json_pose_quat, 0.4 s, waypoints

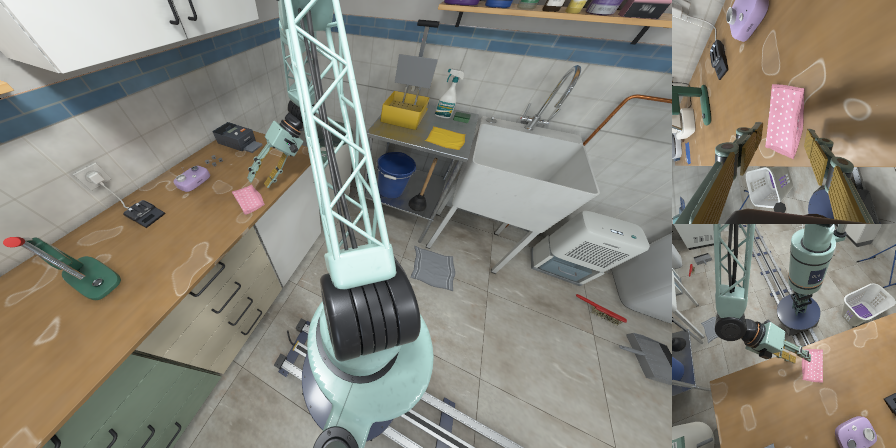R 661 -395 941, 35 61 -71, -35 -62 -70, 73. Camera 15 141 1582, 29 -56 -78, -89 -46 0
{"arm": {"position": [0.661, -0.395, 0.941], "rotation": [0.366, -0.895, 0.237, -0.098], "gripper": 0.073}}

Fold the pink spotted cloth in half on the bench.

{"arm": {"position": [0.630, -0.382, 1.006], "rotation": [0.230, -0.940, 0.246, -0.058], "gripper": 0.142}}
